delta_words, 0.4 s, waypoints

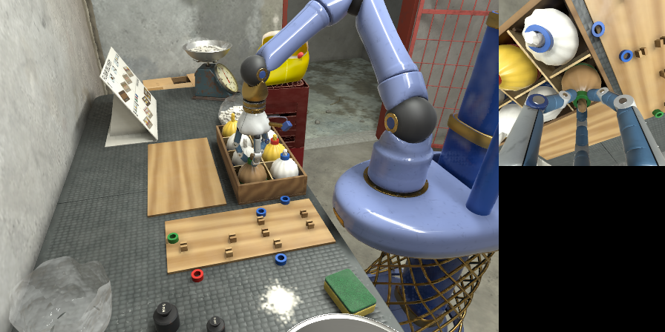R 4 515 857, -3 100 -1, -72 -3 -69, 20, tips 0 -17 146, 15 9 146, -17 10 146. Base. Camera 632, -1 53 85, 100 1 0

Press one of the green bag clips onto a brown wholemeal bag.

R right 0 open 5t500497500i502501500m498502500 B500500500
